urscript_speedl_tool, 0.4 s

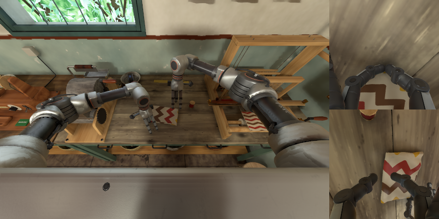R 75 576 479, -1 98 -21, -2 -21 -98, 23, tips 0 -21 145, 23 102 129, 0 20 146, -23 102 129. L -116 660 360, 1 100 -2, -50 3 86, 0, tips 0 10 143, 23 -95 135, 0 -5 144, -23 -93 137. Base. Head 0 56. Camera 1557, 0 83 56, 100 0 0

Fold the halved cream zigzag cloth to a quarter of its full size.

speedl(in_tool([0.000, 0.000, 0.000, 0.00, 0.00, 0.00]), a=5) # right
rq_move(208) # right
set_thumb([0.000, 0.000, 0.000]) # right
set_index([0.000, 0.000, 0.000]) # right
set_middle([0.000, 0.000, 0.000]) # right
set_ring([0.000, 0.000, 0.000]) # right
speedl(in_tool([0.000, 0.000, -0.010, 0.00, 0.00, -0.02]), a=5) # left
rq_move(255) # left
set_thumb([0.000, 0.004, 0.004]) # left
set_index([0.000, -0.003, -0.004]) # left
set_middle([0.000, -0.010, 0.005]) # left
set_ring([0.000, -0.001, -0.001]) # left
set_base([0.000, 0.000, 0.000])
set_head([0.00, 0.00])
